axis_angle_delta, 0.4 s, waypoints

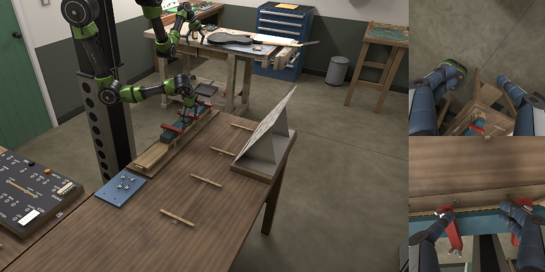R 441 38 981, 0 0 -100, 0 -100 0, 80, tips 0 -49 145, 12 48 147, -12 48 147. L 80 700 1147, 0 0 -100, 87 50 0, 71, tips 0 45 145, 12 -43 146, -12 -44 146. Base. Camera 1129 -1088 1787, -39 72 -57, 88 48 2

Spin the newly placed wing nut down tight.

right position: -1.2 0.5 0.0; rotation: -0.21 0.06 0.98 0.6; gripper: 8.1; thumb: 0.0 -0.2 0.0; index: 0.0 0.0 0.0; middle: 0.0 0.0 0.0
left position: -0.1 0.0 0.0; rotation: -0.52 -0.82 0.23 0.1; thumb: 0.0 0.1 -0.1; index: 0.0 0.0 0.0; middle: 0.0 0.0 0.0
base: 0.0 0.0 0.0
